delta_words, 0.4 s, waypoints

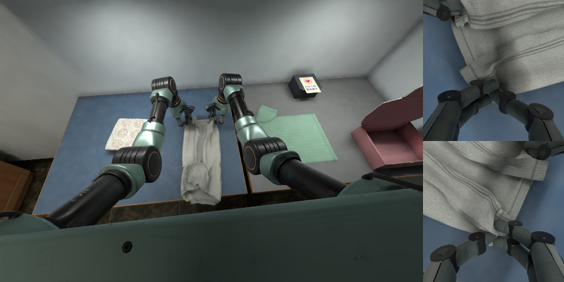R 15 668 491, -24 97 -2, -53 -11 84, 0, tips 0 -6 142, 12 8 144, -12 6 144. L -119 668 480, 24 97 2, -35 11 -93, 0, tips 0 3 142, 12 -1 143, -12 -8 145. Base. Camera 1475, 0 87 49, 100 0 0

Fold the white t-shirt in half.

R right 1 up 15 near 4t500516491i500485493m500486493 L right 1 up 15 near 4t500483490i500512494m500519492 B500500500
